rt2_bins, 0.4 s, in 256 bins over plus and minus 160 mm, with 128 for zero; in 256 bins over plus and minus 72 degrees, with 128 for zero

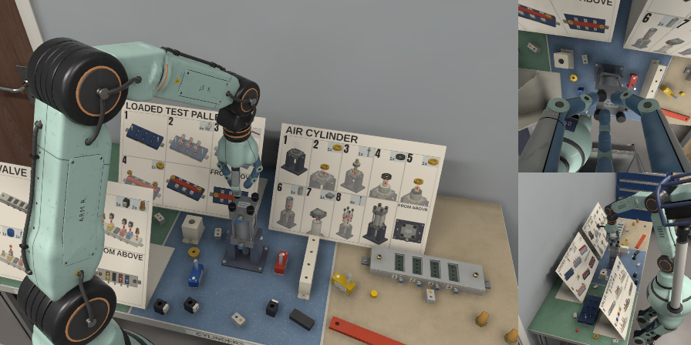R 386 -179 239, -1 0 -100, -37 -93 0, 22, tips 0 -19 147, 16 9 147, -16 10 147. Base. Camera -355 -417 979, 72 18 -67, 25 -97 0

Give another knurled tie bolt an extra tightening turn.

0 128 131 127 129 128 192 216 128 128 128 128 128 128 128 128 128 128 128 128
